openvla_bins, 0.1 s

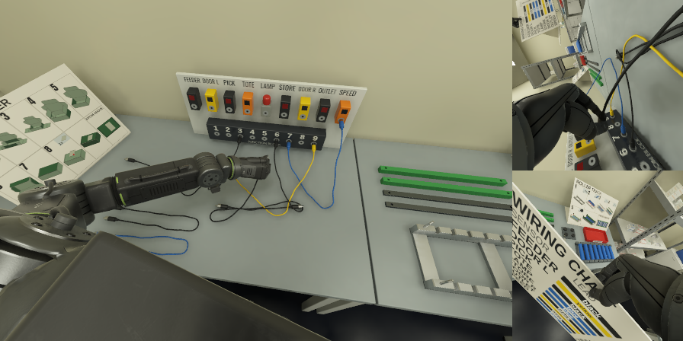R 760 262 130, -16 65 74, 80 -35 48, 0, tips 12 33 104, 17 43 105, 3 43 104, -11 41 102, -23 41 92. L 25 -20 702, 36 -35 87, -91 -33 25, 3, tips 13 -27 104, 13 -48 105, 6 -38 53, -9 -36 47, -19 -35 43. Base. Head 23 54. Camera 1532, 0 -58 -81

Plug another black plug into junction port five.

128 128 128 128 128 128 0 128 128 128 128 128 128 128 128 128 128 128 128 128 128 128 127 122 140 117 117 120 0 128 128 128 128 128 128 128 128 128 128 128 128 128 128 128 128 128 128 128 128
